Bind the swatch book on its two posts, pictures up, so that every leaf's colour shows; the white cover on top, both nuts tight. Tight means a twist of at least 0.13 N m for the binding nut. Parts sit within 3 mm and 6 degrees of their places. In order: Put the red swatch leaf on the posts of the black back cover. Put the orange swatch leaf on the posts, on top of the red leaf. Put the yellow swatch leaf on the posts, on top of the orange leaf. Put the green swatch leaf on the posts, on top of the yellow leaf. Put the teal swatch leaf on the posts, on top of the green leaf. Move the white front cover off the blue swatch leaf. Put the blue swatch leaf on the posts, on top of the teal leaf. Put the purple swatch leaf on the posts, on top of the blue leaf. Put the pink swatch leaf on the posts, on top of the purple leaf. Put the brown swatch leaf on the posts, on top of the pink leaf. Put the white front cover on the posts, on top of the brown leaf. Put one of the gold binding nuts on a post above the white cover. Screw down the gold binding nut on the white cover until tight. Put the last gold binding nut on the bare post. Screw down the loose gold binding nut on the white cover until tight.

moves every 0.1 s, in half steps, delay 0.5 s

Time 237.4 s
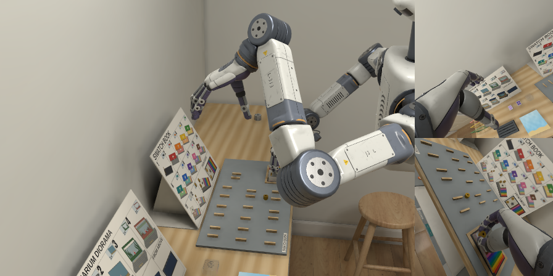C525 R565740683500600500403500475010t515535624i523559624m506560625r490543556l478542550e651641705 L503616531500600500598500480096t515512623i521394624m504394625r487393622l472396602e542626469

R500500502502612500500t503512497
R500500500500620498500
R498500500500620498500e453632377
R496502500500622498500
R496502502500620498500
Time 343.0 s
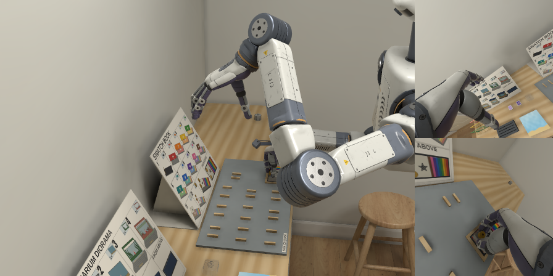C525 R555741685501600501462500592021t515529624i523565625m506565625r490540565l478539559e648696661 L503616531500600500598500480096t515512623i521394624m504394625r487393622l472396602e542626469

R500498502498418502500l501500500
R502498504498428502500
R501498506498434502500t499499500
R501496510500440502500
R501498508500442500500
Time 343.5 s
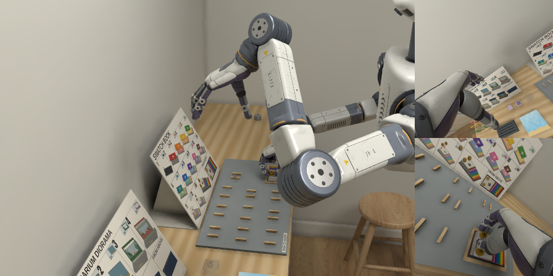C525 R556741684501600501402501517021t516529624i523565625m506565625r490540566l478539559e657668691 L503616531500600500598500480096t515512623i521394624m504394625r487393622l472396602e542626469

R499498506500444500500
R498498502498438500500
R500498500498420500500
R498498500498400502500
R498500500498386502500
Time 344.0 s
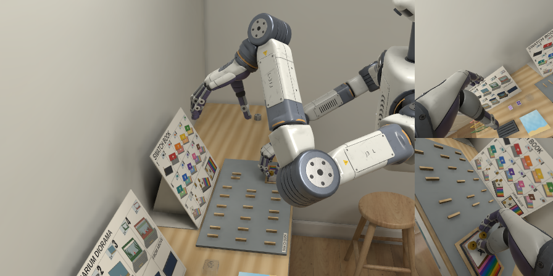C525 R556741685501600501407501463021t515529624i523565625m506565625r490540566l479539560e648652702 L503616531500600500598500480096t515512623i521394624m504394625r487393622l472396602e542626469

R498500502500380500500e402536477
R498500502500378500500
R498498502502382498500t500505500i500495500m501495500
R498498502500418498500
R500498502502462498500i500495500m500495500
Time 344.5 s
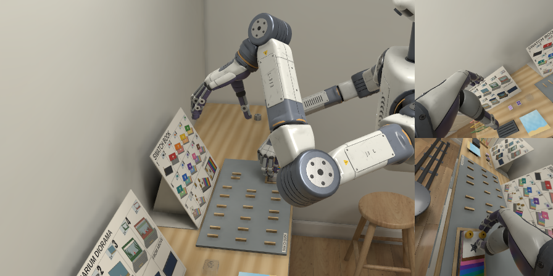C525 R557741686499600500455500411021t515529624i523565625m506565625r490540566l479539560e638661698 L503616531500600500598500480096t515512623i521394624m504394625r487393622l472396602e542626469

R502502502t500501500i500499500m500499500
Rt500504499i500498499m500498499r500501499l500500499
Rt501509497i500497498m500497498r500500497l500500498
R500500500500504498500t501511496i499496498m499495497l501500497
R500502500500540500500t501510497r500500497
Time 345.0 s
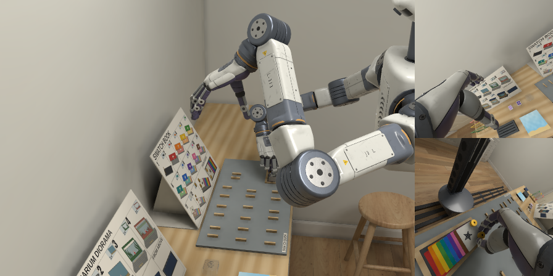C525 R556740686499600499530499404013t515532625i523560626m507561626r490540566l479539560e619665693 L503616531500600500598500480096t515512623i521394624m504394625r487393622l472396602e542626469

R500502498500586500500i499496499m500494498r500500497l501501497
R502502498500614500500r500500497e600480527
R502500498500620500500m500496499r500500497l500500498
R502500498500616500500r500500497l500500498
R500502500500610502500
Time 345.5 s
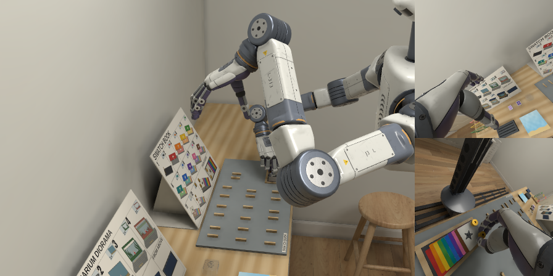C525 R556741686500600500521500402010t515534624i523559624m506560624r490540563l479539557e620665694 L503616531500600500598500480096t515512623i521394624m504394625r487393622l472396602e542626469

R500502500500596502500
R500502500500580502500m500495498r500501498l500501498
R500502498500566502500
R500502498500560500500e522488502
R498502496500560500500r499501499l500501499e534522485
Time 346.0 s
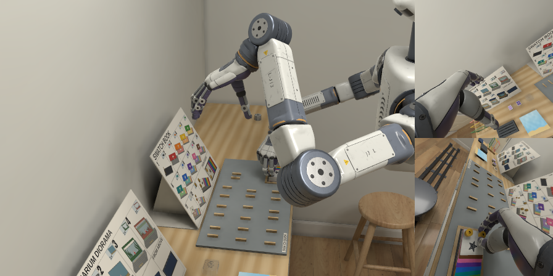C525 R556741685501600501432501426009t514534624i523558624m506560625r490540559l479540553e643658700 L503616531500600500598500480096t515512623i521394624m504394625r487393622l472396602e542626469

R496502496500564500500e548566458
R498502498500568500500e554592439
R500502500500574500500t504510497r500502499
R498502500500590500500
R498502500502610500500
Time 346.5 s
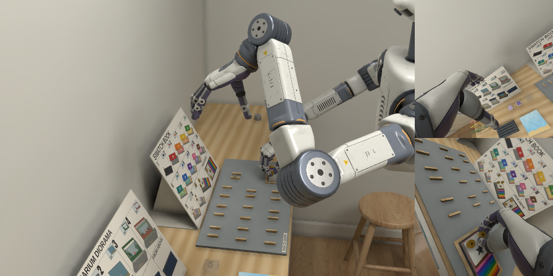C525 R556741685501600500403501477009t514534624i523558624m506559625r490541557l479541551e650653701 L503616531500600500598500480096t515512623i521394624m504394625r487393622l472396602e542626469

R498502500502622500500
R498502502500626498500
R498502502500626498500e414592371
R498502502500626498500
R498502502500624498500
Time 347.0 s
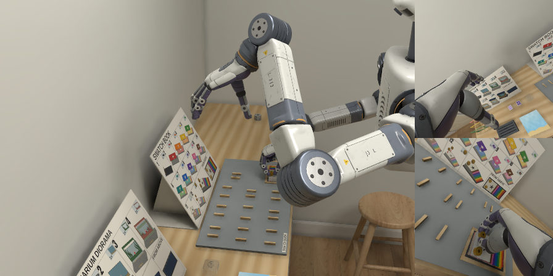C525 R555741685500600500410500544009t514534624i523557624m506559625r490543556l478541551e660679681 L503616531500600500598500480096t515512623i521394624m504394625r487393622l472396602e542626469

R498502500500624498500e373528424
R498502500500624496500t507511497
R498502500500618496500e374494454
R496500498498580498500t509511497i499495498m500499500
R498500498498538498500
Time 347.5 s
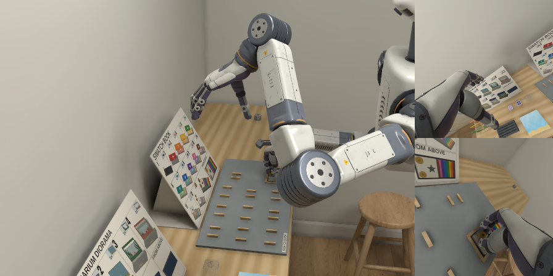C525 R555741686499600500494500600009t512533624i523557624m506559625r490543556l478541551e640701650 L503616531500600500598500480096t515512623i521394624m504394625r487393622l472396602e542626469

hold
hold
hold
Rt504506498i499498499m500498499
Rt500501500i500499500m500499500
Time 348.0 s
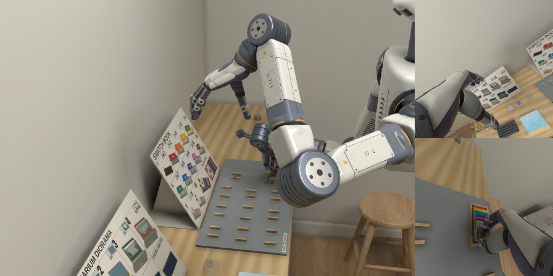C525 R555741686500600500566500575009t513534624i524558624m506559625r490543556l478541551e618701640 L503616531500600500598500480096t515512623i521394624m504394625r487393622l472396602e542626469

Rt500498500i500502500m500502500
Rt500496500i500503500m500504500
hold
hold
Ri500501500m500502500r500499502l500499501
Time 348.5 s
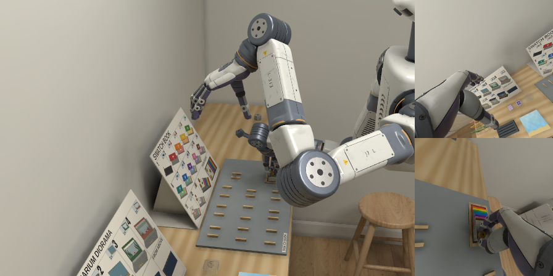C525 R555741686500600500566500575011t513533624i524559624m506559625r490543556l478541551e617701640 L503616531500600500598500480096t515512623i521394624m504394625r487393622l472396602e542626469

Rt501499500i500502500r500497503l500498505
R500500500500480500500t501499501i500503501r500498506l501498505
R500498500500438500500t501499501r500499504l501498504
R500498500500400500500l501500504e604506548
R502498498500384500500t501500500r500500502
R502498498500382500500r500500502l500500503
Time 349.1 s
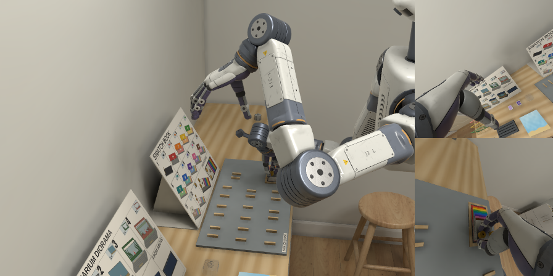C525 R555741686500600500566500575018t513530624i524562624m506564625r490542557l478541551e617701640 L503616531500600500598500480096t515512623i521394624m504394625r487393622l472396602e542626469

R502500498500380502500r500500502e620462590
R500500498500380502500r500500502l500500501
R502500498498380502500r500500502
R502498498498380500500r500500502e575402623
R502498500498380502500
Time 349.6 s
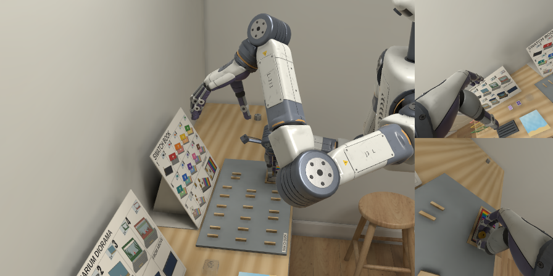C525 R555741685501600500507500600021t515529624i524565625m506565625r490540562l479539558e639701651 L503616531500600500598500480096t515512623i521394624m504394625r487393622l472396602e542626469

R500498500498386502500
R500498500498402502500
R500498502498414502500
R502500504498422502500
R503498508498430502500t499498500
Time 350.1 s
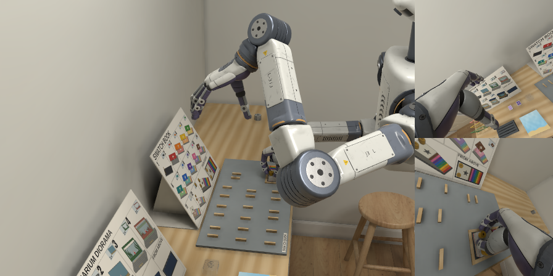C525 R556741685501600501419501559021t515529624i524565625m506565625r490540565l479539560e659681679 L503616531500600500598500480096t515512623i521394624m504394625r487393622l472396602e542626469

R501498508500438500500
R499498506500440500500
R500500504498434500500
R500498502498424500500t500501500
R498498500498414502500
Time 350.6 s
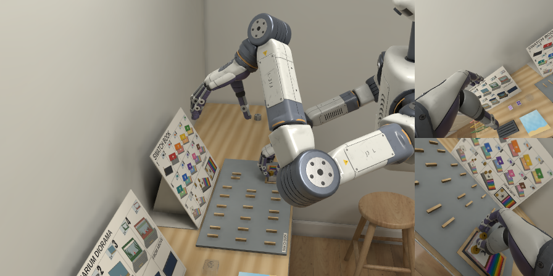C525 R556741684501600501401501485020t515530624i524565625m506565625r490540566l479539560e651655700 L503616531500600500598500480096t515512623i521394624m504394625r487393622l472396602e542626469

R498498500498402502500
R500500500500390500500
R500500502500382500500
R498500502500386500500t500504500i500495500m500496500
R498500502500420498500
